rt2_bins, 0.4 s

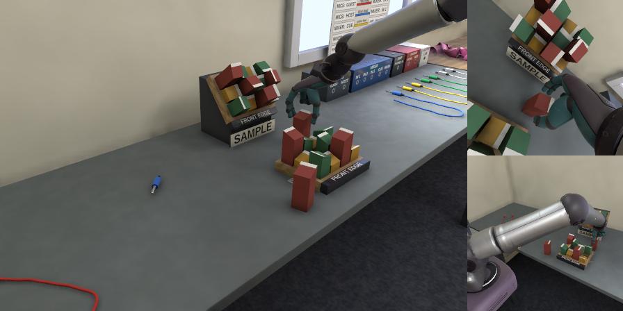R 724 -229 90, 0 0 -100, 100 3 0, 59, tips 15 10 124, 24 84 125, 7 84 125, -10 40 66, -22 39 59. Base. Camera 96 614 502, 65 -60 -46, -67 -74 0

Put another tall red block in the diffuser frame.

0 128 127 128 128 128 128 150 128 138 128 128 118 128 128 118 128 128 128 128 128 128 128 128 128 128
